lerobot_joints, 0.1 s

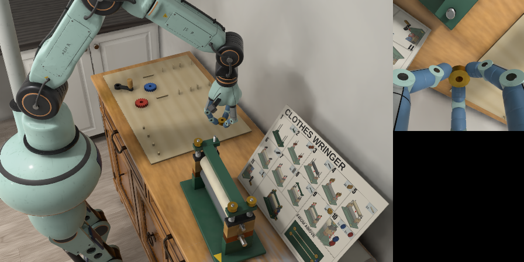R joints 27 26 94 5 58 -127, 461 -226 222, -1 5 -100, -12 99 5, 19, tips 0 -18 145, 16 9 146, -14 8 145. Torso joints 322. Base. Camera -50 -1070 1061, 33 67 -67, 90 -44 1
{"j1.pos": 27.4, "j2.pos": 26.0, "j3.pos": 94.4, "j4.pos": 4.7, "j5.pos": 57.8, "j6.pos": -126.9, "grip.pos": 13, "thumb_x.pos": 0.0, "thumb_y.pos": -17.6, "thumb_z.pos": 145.3, "index_x.pos": 16.3, "index_y.pos": 8.6, "index_z.pos": 145.7, "middle_x.pos": -14.2, "middle_y.pos": 8.3, "middle_z.pos": 144.9, "t1.pos": 321.5, "forward.pos": 0.0, "left.pos": 0.0, "turn_left.pos": 0.0}

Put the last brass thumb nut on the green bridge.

{"j1.pos": 32.1, "j2.pos": 23.0, "j3.pos": 94.4, "j4.pos": 4.3, "j5.pos": 62.3, "j6.pos": -149.2, "grip.pos": 3, "thumb_x.pos": 0.0, "thumb_y.pos": -7.3, "thumb_z.pos": 141.0, "index_x.pos": 0.6, "index_y.pos": -0.6, "index_z.pos": 137.4, "middle_x.pos": -0.5, "middle_y.pos": 2.0, "middle_z.pos": 137.9, "t1.pos": 321.6, "forward.pos": 0.0, "left.pos": -0.1, "turn_left.pos": 0.0}
